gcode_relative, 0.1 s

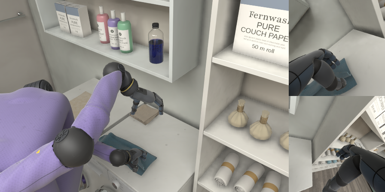R 490 72 510, 0 0 -100, 100 0 0, 83, tips 17 -11 104, 26 92 107, 7 92 107. L 441 188 91, 12 15 -98, -56 -81 -19, 40, tips 17 -12 106, 26 -68 107, 7 -68 107. Camera 478 -628 1062, 1 82 -57, 100 -4 -5

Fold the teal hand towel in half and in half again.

T2 G91 G1 X0.2 Y1.0 Z-0.3 A-0.1 B0.2 C-0.5 S46.3
T2 M100 (thumb) 0.1 6.1 0.0
T2 M100 (index) 0.0 -6.1 0.0
T2 M100 (middle) 0.0 -6.2 0.0
